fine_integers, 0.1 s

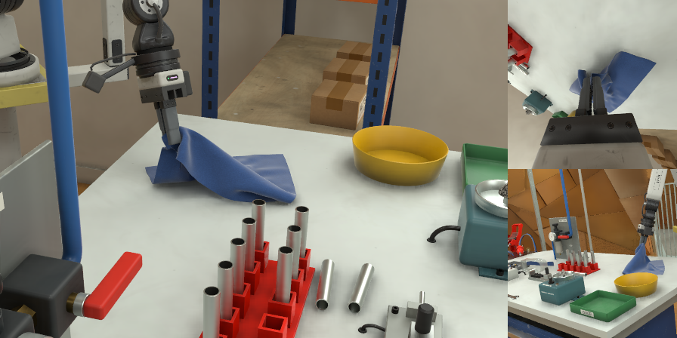R 402 180 990, 35 4 -94, -93 -12 -35, 3. Camera 1230 -190 1374, -77 48 -43, 51 86 4
40228,17967,98993,-21460,18803,-3494,257

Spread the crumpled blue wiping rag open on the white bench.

39580,18317,99129,-21480,18840,-3426,370
